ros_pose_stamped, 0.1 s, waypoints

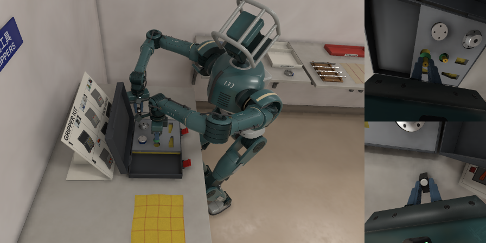R 429 -241 30, 0 0 -100, 100 -9 0, 19. L 433 16 93, 0 0 -100, -42 -91 1, 14. Base. Camera 762 738 999, -38 -60 -71, -89 45 9
right_pose: {position: {x: 0.4291, y: -0.2412, z: 0.0304}, orientation: {x: 0.739, y: 0.673, z: 0.000, w: 0.001}}
right_gripper: {position: 0.0192}
left_pose: {position: {x: 0.4334, y: 0.0162, z: 0.0932}, orientation: {x: 0.976, y: -0.216, z: -0.001, w: 0.003}}
left_gripper: {position: 0.0138}
base: {forward: 0.0000, left: 0.0000, turn_left: 0.000}

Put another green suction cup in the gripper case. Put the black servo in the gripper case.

right_pose: {position: {x: 0.4293, y: -0.2420, z: 0.0307}, orientation: {x: 0.735, y: 0.678, z: -0.001, w: 0.001}}
right_gripper: {position: 0.0133}
left_pose: {position: {x: 0.4316, y: 0.0171, z: 0.0852}, orientation: {x: 0.976, y: -0.219, z: 0.000, w: 0.001}}
left_gripper: {position: 0.0089}
base: {forward: 0.0000, left: 0.0002, turn_left: 0.000}
